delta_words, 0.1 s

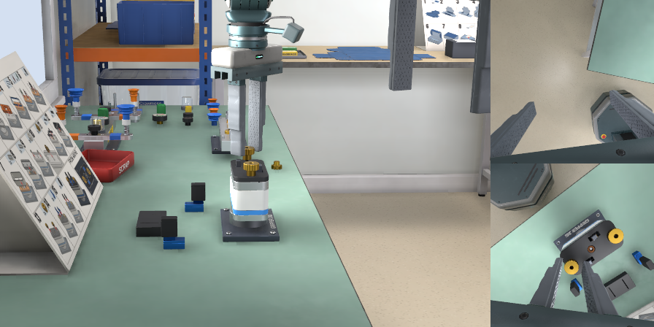R 5 310 1288, 0 100 0, -65 0 -76, 34. L 201 131 804, 0 100 0, -40 0 92, 128. Base. Camera 439, 0 26 97, 100 -1 0

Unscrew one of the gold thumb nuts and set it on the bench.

R right 0 cw 21 L right 0 tipaway 0 B500500500
